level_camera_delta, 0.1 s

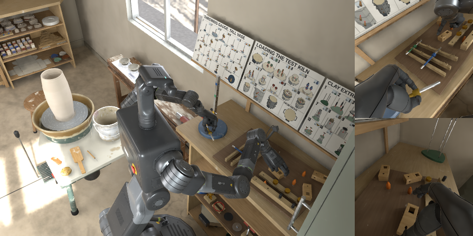R 515 1238 1006, 37 91 21, 50 0 -87, 94, tips 14 -8 124, 24 101 125, 7 101 125, -10 40 66, -21 39 59. L 174 1175 1190, 2 95 -30, -96 -7 -28, 4, tips 15 -34 124, 15 -61 125, 7 -45 63, -10 -43 56, -22 -42 51. Base. Camera 1315, 0 67 74, 100 0 0

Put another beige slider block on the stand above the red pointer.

R497518501500500500501t500501500i500500500m500500500r500500499l500500500 L500500500500500500496t501485495i502514495m500500500r500501500l500500500 B500500500
